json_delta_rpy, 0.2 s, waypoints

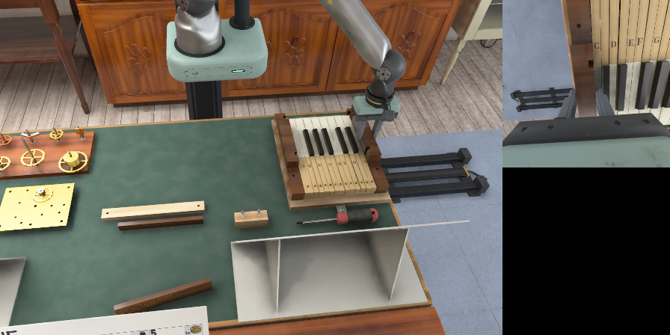R 469 441 70, 2 0 -100, 0 -100 0, 32. Base. Camera 1243 6 891, -64 9 -76, 12 99 2

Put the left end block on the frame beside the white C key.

{"arm": {"position": {"x": 0.0, "y": -0.2, "z": -1.1}, "grip": 0.00}}
